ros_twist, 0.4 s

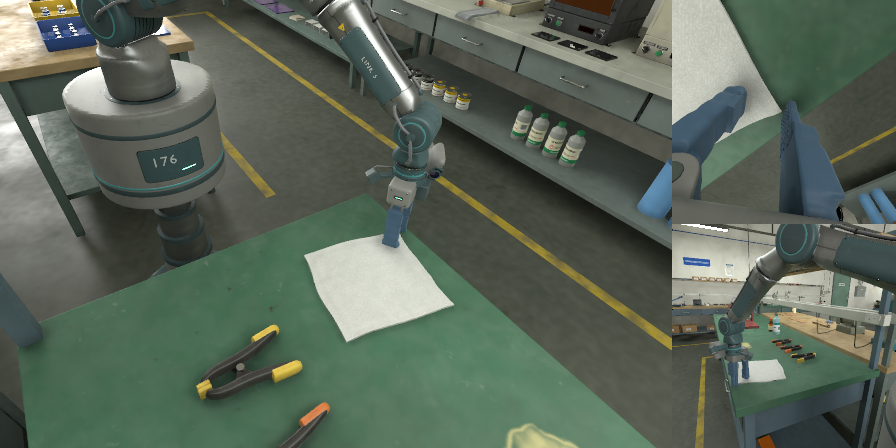R 601 354 832, 0 0 -100, -53 85 0, 46. Camera 1072 -155 1443, -60 43 -67, 55 83 4

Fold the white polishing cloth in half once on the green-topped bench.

twist: {linear: {x: 0.012, y: -0.017, z: -0.003}, angular: {x: 0.00, y: 0.00, z: 0.00}}
gripper: {position: 0.031}
